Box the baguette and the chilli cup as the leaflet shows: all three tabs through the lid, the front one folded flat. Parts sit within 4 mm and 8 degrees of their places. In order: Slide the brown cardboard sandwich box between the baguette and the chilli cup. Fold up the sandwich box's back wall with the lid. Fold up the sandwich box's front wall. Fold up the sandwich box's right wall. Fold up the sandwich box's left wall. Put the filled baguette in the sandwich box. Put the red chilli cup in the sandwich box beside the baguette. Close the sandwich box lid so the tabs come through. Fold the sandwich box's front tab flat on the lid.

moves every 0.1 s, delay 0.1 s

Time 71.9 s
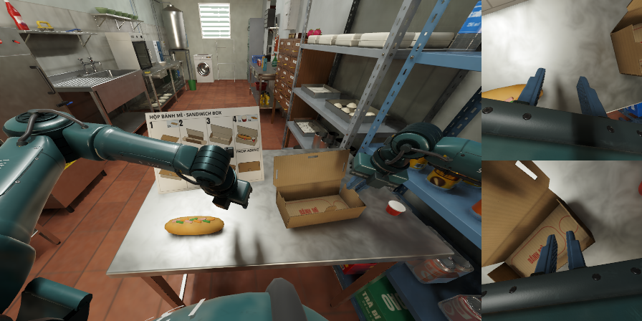C537 R591588342499596529593512465025e625537258 L491593329523592532587496450051e405531316

R555505494498498495500e507496481 L467503494501534500500e450503464
R555506494498497495536 L467503493502534500512
R556509493498497495500 L467504493502534500500
R554509494498498495526 L466503493502534500512
R543508495499499496500 L466503493502534499500
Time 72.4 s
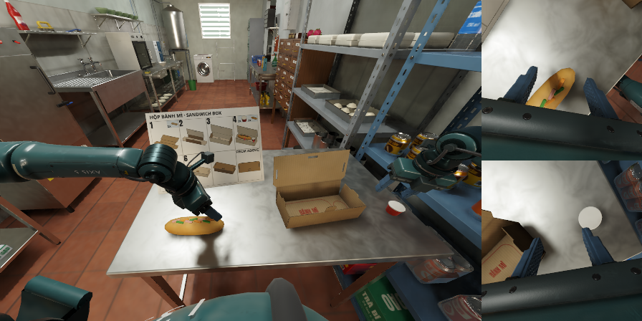C537 R622592339506597525595502469074e628537250 L472595325539591514538498407082e381534296

R532507496499499497500 L466503493502533499507
R517504498 L472503494502528500500
R506501500 L480502495501521500500
R500500501500500499500 L490501497500512500500
L496501499
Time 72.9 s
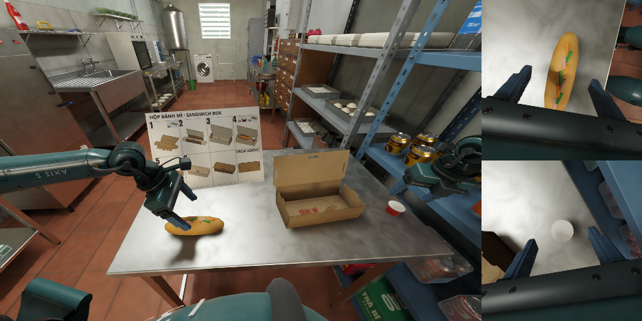C537 R628593338508597524595500470078e629538249 L462596323543590500501500400087e374536284

hold
hold
R500500500 L502510499500498501496
L503520498500497501488
L505529498
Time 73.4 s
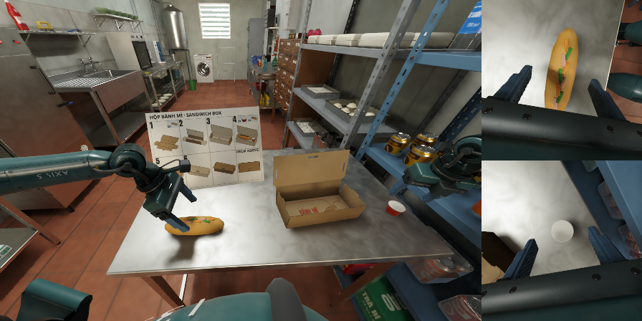C537 R628593338508597524595500470078e629538249 L462601322542591501504500400075e374537285

L504532499500499500492
L503528500
L502519500
L501511500e502498505
L500505500e501497502
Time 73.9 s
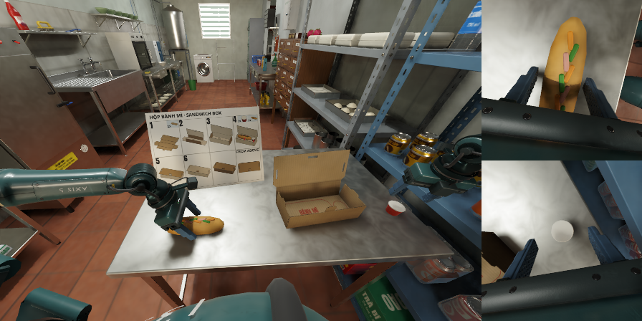C537 R628593338508597524595500470078e629538249 L463612322542591501504500400069e377539288

L500501501
hold
hold
L500500500500500500495
hold
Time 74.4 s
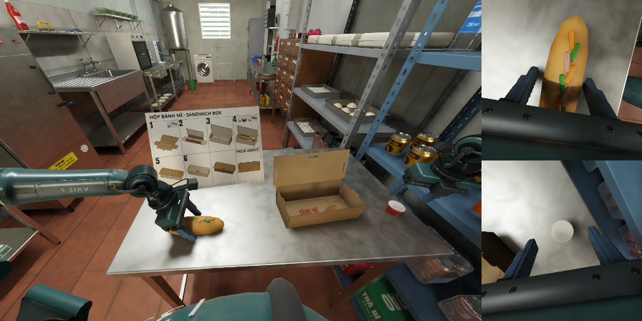C537 R628593338508597524595500470078e629538249 L463612322542591501504500400064e377539289

L500500500500500500495
hold
L500500500500500500495
hold
L500500500500500500495
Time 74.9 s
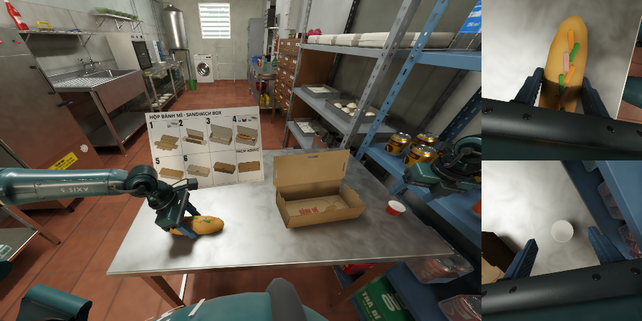C537 R628593338508597524595500470078e629538249 L463612322542591501504500400053e377539289

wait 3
L500500500500500500495
hold
hold
L500493500
L503486500
L519476502
L537471503500499500500
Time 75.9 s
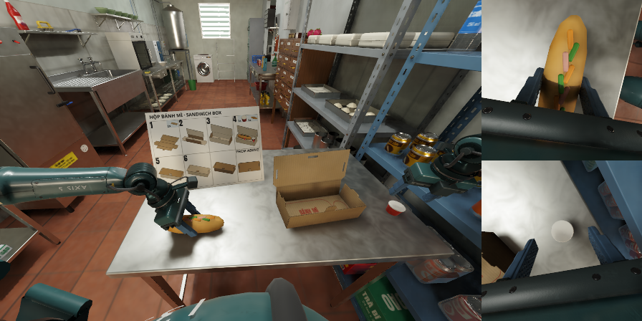C537 R628593338508597524595500470078e629538249 L466607323542591501504500400053e378538290

L549472505500498500500
L553477505500498500500
L555481506501498499500e544487542
L556482505501498499500
L557483505500498499500
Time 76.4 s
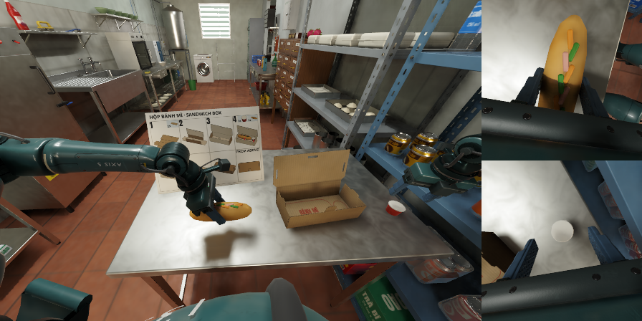C537 R628593338508597524595500470078e629538249 L493596325542591503508500400053e397533311

L557485505500497500500
L557486506
L557487506500498499500
L557488506500498499500e554491515
L557489506500498499500
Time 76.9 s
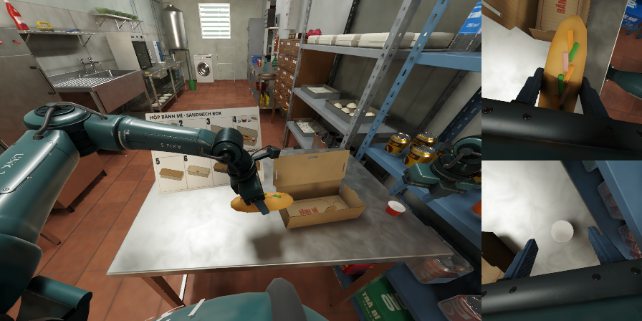C537 R628593338508597524595500470078e629538249 L523588328542591504512499401053e426529324

L557490506501498500500
L557491506501498500500
L558494506500497499500
L556497506
L544503505500498499500
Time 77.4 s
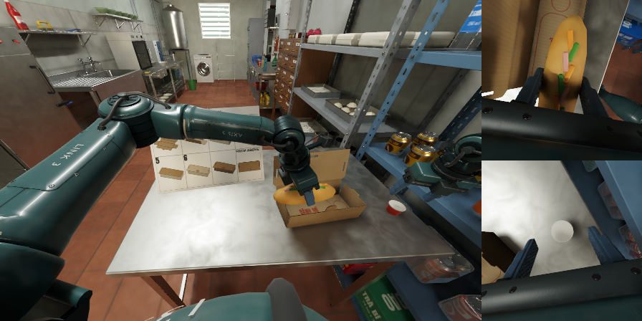C537 R628592338508597524595500470078e629538249 L553584331541591506516499401053e455528325

L530508504
L514507503
L504503502501500500500
hold
hold
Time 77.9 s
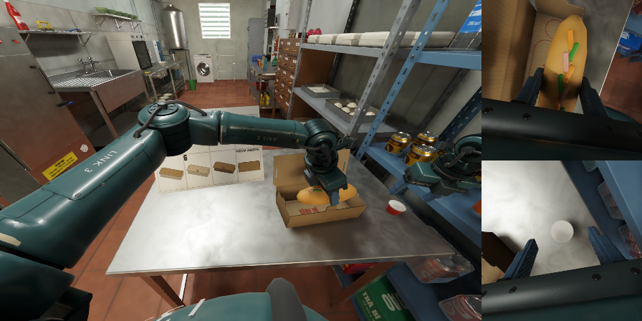C537 R628592338508597524595500470078e629538249 L561587332542591507517500401053e464530323

L495503510
L491507519
L491516519
L495523512
L498530505
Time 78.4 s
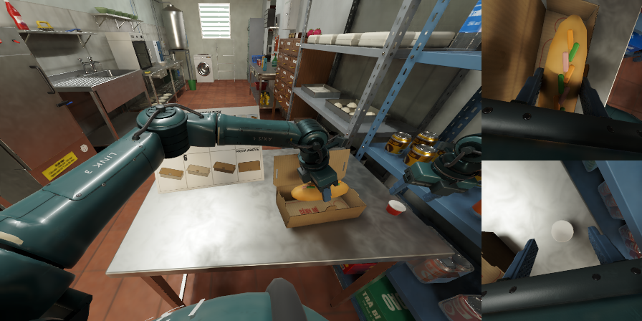C537 R628592338508597524595500470078e629538249 L559591338542591507517500401053e461534324

L499532502
L500531500
L500526500
L500518500
L499512499500499500500
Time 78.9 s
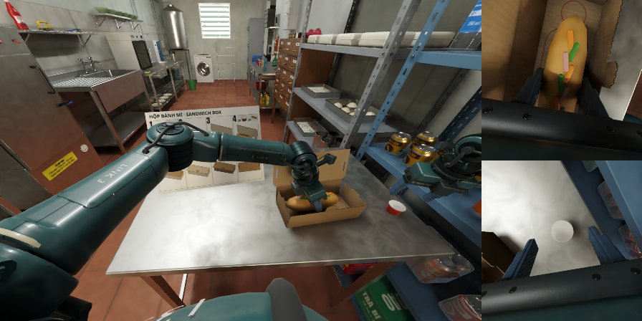C537 R628593338508597524595500470078e629538249 L558607339541591507517500401053e462542324

L500505499
L500502499
hold
hold
L500504501
